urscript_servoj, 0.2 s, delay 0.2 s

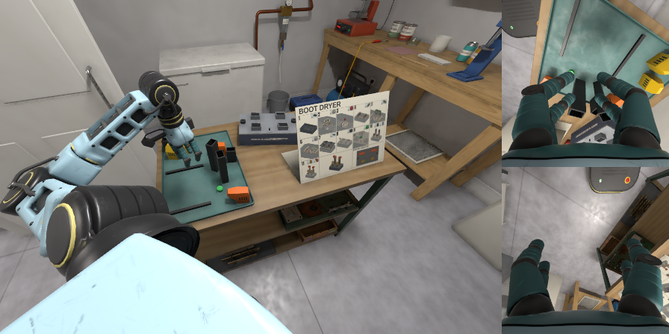R joints -11 132 25 120 -49 78 129, 381 -260 314, 0 0 -100, 0 100 0, 112, tips 19 -66 131, 19 66 131, -19 66 131, -19 -66 131. L joints -46 57 65 126 -101 110 91, 282 478 194, 5 0 -100, 10 100 1, 31, tips 19 24 131, 19 -23 131, -19 -24 131, -19 23 131. Torso joints 706. Base. Head 42 48. Camera 110 54 605, 50 45 -74, 67 -74 0
servoj([-0.1914, 2.2963, 0.4391, 2.0858, -0.8633, 1.3699, 2.2487]) # right
rq_move(0) # right
set_thumb([0.019, -0.066, 0.131]) # right
set_index([0.019, 0.066, 0.131]) # right
set_middle([-0.019, 0.066, 0.131]) # right
set_ring([-0.019, -0.066, 0.131]) # right
servoj([-0.8071, 1.0008, 1.1323, 2.2005, -1.7670, 1.9274, 1.5807]) # left
rq_move(185) # left
set_thumb([0.019, 0.024, 0.131]) # left
set_index([0.019, -0.023, 0.131]) # left
set_middle([-0.019, -0.024, 0.131]) # left
set_ring([-0.019, 0.023, 0.131]) # left
set_torso([0.706])
set_base([0.000, 0.000, 0.0000])
set_head([0.7344, 0.8388])

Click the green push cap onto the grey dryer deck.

servoj([-0.1901, 2.2955, 0.4387, 2.0866, -0.8634, 1.3698, 2.2490]) # right
servoj([-0.7916, 1.0473, 0.9826, 2.3376, -1.7672, 1.8765, 2.0807]) # left
set_thumb([0.019, 0.023, 0.131]) # left
set_index([0.019, -0.024, 0.132]) # left
set_middle([-0.019, -0.023, 0.131]) # left
